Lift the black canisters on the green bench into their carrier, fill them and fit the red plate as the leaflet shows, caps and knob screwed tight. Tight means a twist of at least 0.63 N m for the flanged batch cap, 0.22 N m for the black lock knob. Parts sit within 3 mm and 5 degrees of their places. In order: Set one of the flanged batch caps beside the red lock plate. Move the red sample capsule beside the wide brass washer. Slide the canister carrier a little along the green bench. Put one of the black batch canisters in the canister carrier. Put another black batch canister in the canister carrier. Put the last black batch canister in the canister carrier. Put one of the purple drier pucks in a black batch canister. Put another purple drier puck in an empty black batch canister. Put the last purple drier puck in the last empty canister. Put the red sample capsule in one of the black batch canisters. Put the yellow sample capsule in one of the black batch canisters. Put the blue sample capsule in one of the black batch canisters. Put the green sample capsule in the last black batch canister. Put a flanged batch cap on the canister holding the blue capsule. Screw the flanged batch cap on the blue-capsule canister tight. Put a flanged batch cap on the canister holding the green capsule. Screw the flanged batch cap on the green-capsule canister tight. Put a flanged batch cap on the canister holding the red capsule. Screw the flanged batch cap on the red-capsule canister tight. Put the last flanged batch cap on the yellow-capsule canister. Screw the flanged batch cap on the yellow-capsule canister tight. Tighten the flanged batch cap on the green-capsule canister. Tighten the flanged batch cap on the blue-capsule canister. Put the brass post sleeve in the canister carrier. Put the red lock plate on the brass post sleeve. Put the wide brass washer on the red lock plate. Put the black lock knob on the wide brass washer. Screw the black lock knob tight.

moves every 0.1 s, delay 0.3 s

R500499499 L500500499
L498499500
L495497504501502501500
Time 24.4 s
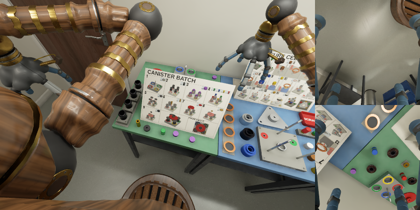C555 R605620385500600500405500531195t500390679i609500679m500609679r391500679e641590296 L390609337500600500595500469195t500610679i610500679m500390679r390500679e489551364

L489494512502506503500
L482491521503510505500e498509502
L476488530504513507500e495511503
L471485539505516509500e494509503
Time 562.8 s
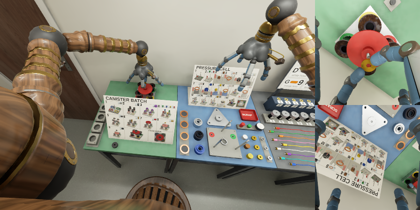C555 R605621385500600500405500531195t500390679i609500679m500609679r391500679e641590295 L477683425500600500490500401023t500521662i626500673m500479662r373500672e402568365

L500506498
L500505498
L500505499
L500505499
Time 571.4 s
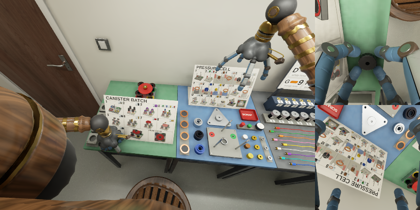C555 R605620385500600500405500531195t500390679i609500679m500609679r391500679e642590296 L432712323500600499563500423045t500532679i532500679m500468679r468500679e343597293

Lt500494497i490500496m500510496r510500496
Lt500490494i484500492m500516492r516500492
Lt500486494i480500490m500520490r520500490
hold
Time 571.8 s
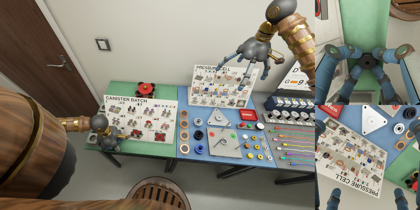C555 R605620385500600500405500531195t500390679i609500679m500609679r391500679e642590296 L432711323500600499563500423036t500528679i528500679m500472679r472500679e343597293

Lt500490495i485500492m500515492r516499492
Lt500492496i488500494m501512494r513499494
hold
hold
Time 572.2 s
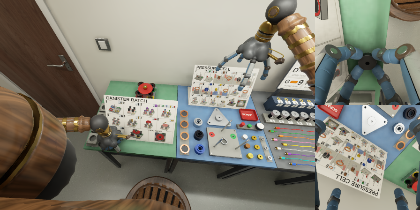C555 R605620385500600500405500531195t500390679i609500679m500609679r391500679e642590296 L432711323500600499563500423032t500526678i526500678m500474678r474500678e343597293

L494489501
L486479504500499500500
L476472509500497500500
L468467515500496500500e487455490
L466464521500495500500t500491495i486500493m500515493r515499492e488451491
L468464525500495500500t500489495i484500492m500517492r517499492e492455493
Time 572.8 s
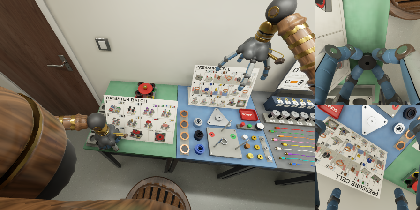C555 R605620385500600500405500531195t500390679i609500679m500609679r391500679e642590296 L428705325500600499564500423033t500526678i526500678m500474678r474500678e339588290

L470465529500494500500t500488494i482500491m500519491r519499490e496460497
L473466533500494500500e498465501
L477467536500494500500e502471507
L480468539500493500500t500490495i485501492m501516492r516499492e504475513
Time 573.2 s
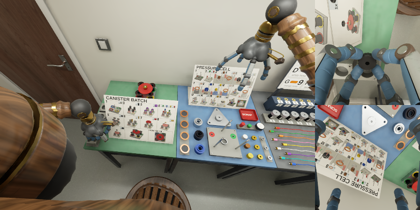C555 R606620385500600500405500531195t500390679i609500679m500609679r391500679e642590296 L413690336500600499570500429032t500526678i526500678m500474678r474500678e336567286

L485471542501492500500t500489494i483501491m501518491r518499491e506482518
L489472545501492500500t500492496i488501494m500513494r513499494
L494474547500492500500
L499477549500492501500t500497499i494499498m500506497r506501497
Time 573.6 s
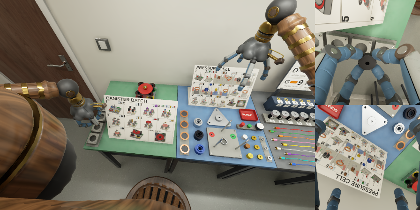C555 R606621385500600500405500531195t500390679i609500679m500609679r391500679e642590296 L403676353500600499577499436032t500526678i526500678m500474678r474500678e337556289

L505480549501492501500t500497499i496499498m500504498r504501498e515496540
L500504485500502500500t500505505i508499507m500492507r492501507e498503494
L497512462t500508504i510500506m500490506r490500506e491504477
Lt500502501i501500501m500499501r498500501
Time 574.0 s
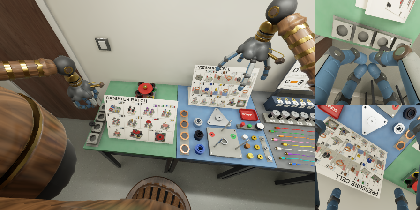C555 R606620385500600500405500531195t500390679i609500679m500609679r391500679e642590296 L401665375500600499585499447011t500517674i514500672m500487672r487500672e341552302

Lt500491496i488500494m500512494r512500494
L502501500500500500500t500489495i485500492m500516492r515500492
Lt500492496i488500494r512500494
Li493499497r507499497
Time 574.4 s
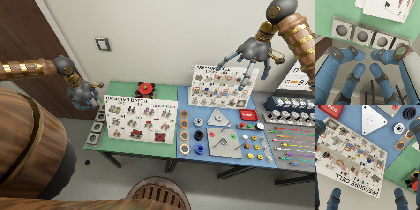C555 R606620385500600500405500531195t500390679i609500679m500609679r391500679e642590296 L400667368501600499583499444020t500521677i518500676m500482676r482500676e339553296

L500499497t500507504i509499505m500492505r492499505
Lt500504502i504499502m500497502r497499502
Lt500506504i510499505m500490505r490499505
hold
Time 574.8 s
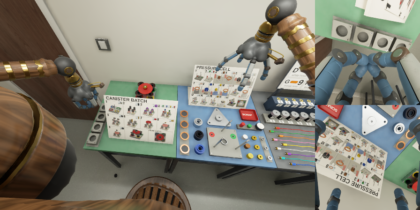C555 R606621385500600500405500531195t500390679i609500679m500609679r391500679e642590295 L400667368501600499583499444006t500514674i511501673m500489673r490501673e339553295

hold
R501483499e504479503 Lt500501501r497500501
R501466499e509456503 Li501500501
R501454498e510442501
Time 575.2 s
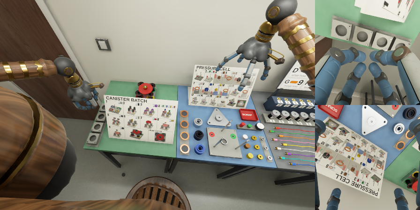C555 R606620385500600500405500531195t500390679i609500679m500609679r391500679e642590296 L400667368501600499583499444022t500521678i520500678m500480678r480500678e339554296

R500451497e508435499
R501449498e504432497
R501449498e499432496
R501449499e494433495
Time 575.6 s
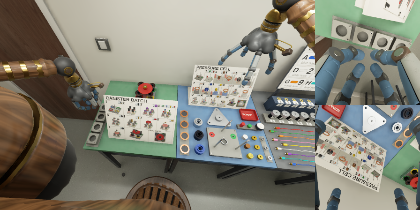C555 R605605385501600500405501531195t500390679i609500679m500609679r391500679e646566295 L400667368501600499583499444024t500522679i522500679m500479679r478500679e339553295

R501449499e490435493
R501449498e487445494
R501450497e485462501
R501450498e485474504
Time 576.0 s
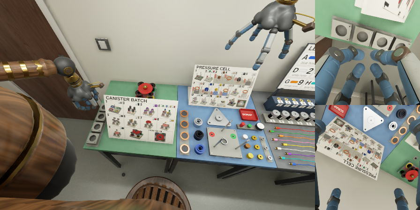C555 R605583385501600500405501531195t500390679i609500679m500609679r391500679e645536292 L400667368501600499583499444024t500522679i522500679m500479679r478500679e339553295

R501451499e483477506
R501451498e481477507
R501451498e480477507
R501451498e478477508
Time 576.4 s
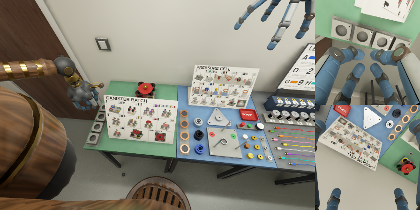C555 R605561385500600500405500531195t500390679i609500679m500609679r391500679e639521292 L400667368501600499583499444024t500522679i522500679m500479679r478500679e339553296

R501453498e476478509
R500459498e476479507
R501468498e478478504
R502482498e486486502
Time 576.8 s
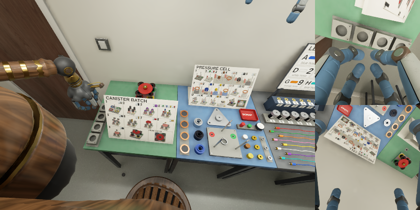C555 R606539385500600500405500531195t500390679i609500679m500609679r391500679e630510293 L400667368501600499583499444024t500522679i522500679m500479679r478500679e339553295

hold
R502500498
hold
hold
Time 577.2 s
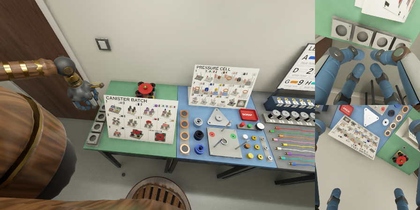C555 R606527385500600500405500531195t500390679i609500679m500609679r391500679e625504294 L401667368501600499583499444024t500522679i522500679m500479679r478500679e339553296

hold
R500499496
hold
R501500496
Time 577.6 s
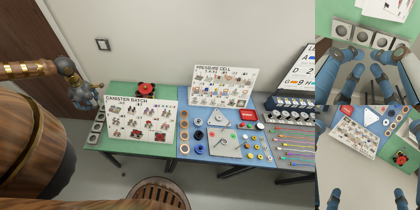C555 R606528385500600500405500531195t500390679i609500679m500609679r391500679e625504293 L400667368501600499583499444024t500522679i522500679m500479679r478500679e339553295

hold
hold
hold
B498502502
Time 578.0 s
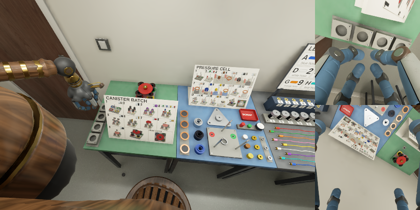C555 R606528385500600500405500531195t500390679i609500679m500609679r391500679e626504293 L400667368501600499583499444024t500522679i522500679m500479679r478500679e339553296

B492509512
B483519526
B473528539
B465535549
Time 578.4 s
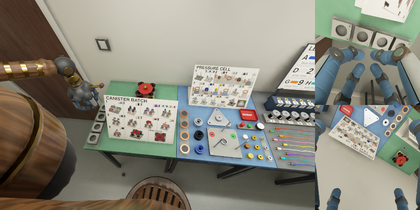C555 R605528385500600500405500531195t500390679i609500679m500609679r391500679e623504293 L400667368500600499583499444024t500522679i522500679m500479679r478500679e336553293

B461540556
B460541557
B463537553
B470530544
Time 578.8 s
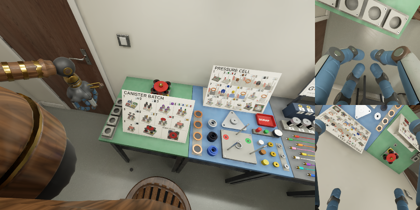C555 R604528384500600500405500531195t500390679i609500679m500609679r391500679e620503293 L399667367500600499583499444024t500522679i522500679m500479679r478500679e332553289

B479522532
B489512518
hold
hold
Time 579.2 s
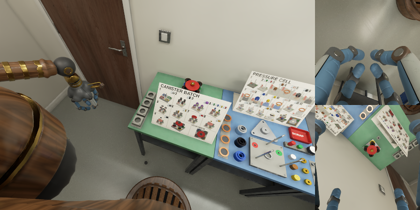C555 R607527385501600500405501531195t500390679i609500679m500609679r391500679e627504294 L402668368502600499583498444024t500522679i522500679m500479679r478500679e340553295

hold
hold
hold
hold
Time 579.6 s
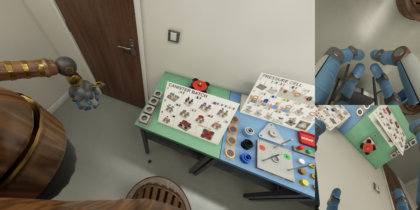C555 R607529385500600499405500531195t500390679i609500679m500609679r391500679e625504293 L401667369500600499583499444024t500522679i522500679m500479679r478500679e339553296

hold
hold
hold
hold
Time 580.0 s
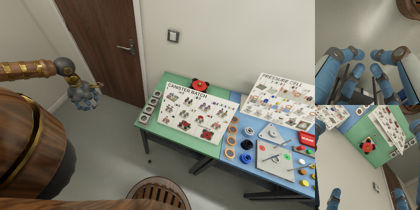C555 R605527385500600500405500531195t500390679i609500679m500609679r391500679e626504293 L400667368501600499583499444024t500522679i522500679m500479679r478500679e339553295

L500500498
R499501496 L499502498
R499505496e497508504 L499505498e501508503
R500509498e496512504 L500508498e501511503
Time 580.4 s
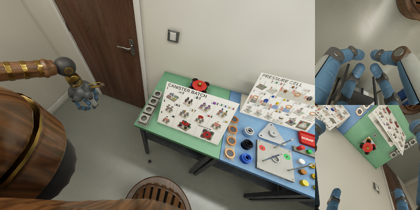C555 R606528385500600500405500531195t500390679i609500679m500609679r391500679e625504293 L400667368501600499583499444024t500522679i522500679m500479679r478500679e338554295

R502512499e496515505 L501511499e501514503
R502515499e497517504 L502514500e501517504
R502519498e497520503 L502518499e501520503
R501520497e498522503 L501520498e501522503
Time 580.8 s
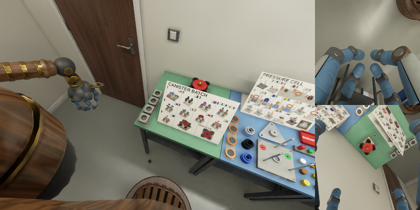C555 R605528385500600500405500531195t500390679i609500679m500609679r391500679e626505293 L400668368501600499583499444024t500522679i522500679m500479679r478500679e339554296

R500522497e499523503 L500522498e501524503
R500524497e500524503 L500523498e501525503
R501523498e499524504 L500522499e501524503
R502520498e497522504 L501519499e501521503
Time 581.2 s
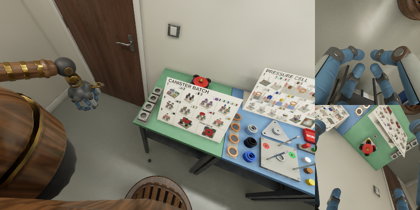C555 R605528385500600500405500531195t500390679i609500679m500609679r391500679e626505293 L400668368501600499583499444024t500522679i522500679m500479679r478500679e339555296

R501520498e497522504 L501519499e501521503
R501520498e498522504 L501519499e501522503
R501518498e497520504 L500518499e501520503
R501518497e497520503 L500518499e501520503
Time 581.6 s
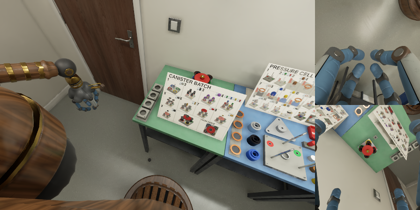C555 R606529385500600500405500531195t500390679i609500679m500609679r391500679e626506293 L401669368501600499583499444024t500522679i522500679m500479679r478500679e339556296

R501520497e498522503 L500519498e501522503
R501519498e497522504 L501518498e501521503
R501520498e497522504 L501519499e501521503
R501521498e498523504 L501521499e501523503
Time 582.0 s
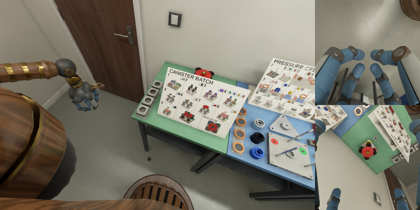C555 R606529385500600500405500531195t500390679i609500679m500609679r391500679e627506293 L400669368501600499583499444024t500522679i522500679m500479679r478500679e339556296

R501520498e498522504 L500520499e501522503
R500519498e497520504 L500518499e501520503
R500519498e497520503 L501518499e501521503
R501518498e497521504 L501518499e501521502
